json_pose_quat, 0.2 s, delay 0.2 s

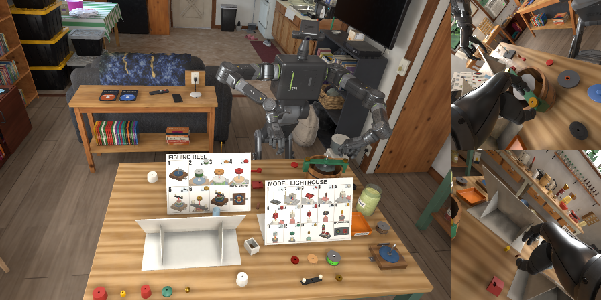R 521 -255 283, 14 1 -99, 98 10 14, 41, tips 15 19 124, 24 75 125, 6 75 125, -10 40 66, -21 40 59. L 531 140 231, 0 -2 -100, 43 90 -2, 41, tips 16 -19 125, 23 -75 126, 6 -75 126, -10 -41 63, -22 -40 57. Base. Camera 1709 -743 1161, -80 15 -58, 14 99 6
{"right": {"position": [0.521, -0.255, 0.283], "rotation": [0.049, 0.667, 0.741, 0.053], "gripper": 0.041, "thumb": [0.015, 0.019, 0.124], "index": [0.024, 0.075, 0.125], "middle": [0.006, 0.075, 0.125], "ring": [-0.010, 0.040, 0.066], "little": [-0.021, 0.040, 0.059]}, "left": {"position": [0.531, 0.140, 0.231], "rotation": [0.001, 0.219, 0.976, -0.009], "gripper": 0.041, "thumb": [0.016, -0.019, 0.125], "index": [0.023, -0.075, 0.126], "middle": [0.006, -0.075, 0.126], "ring": [-0.010, -0.041, 0.063], "little": [-0.022, -0.040, 0.057]}, "base": [0.000, 0.000, 0.000]}

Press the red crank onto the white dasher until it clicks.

{"right": {"middle": [0.006, 0.075, 0.126]}, "left": {"position": [0.530, 0.139, 0.259], "rotation": [0.000, 0.219, 0.976, -0.009], "thumb": [0.015, -0.019, 0.125], "ring": [-0.010, -0.041, 0.065], "little": [-0.022, -0.040, 0.059]}}
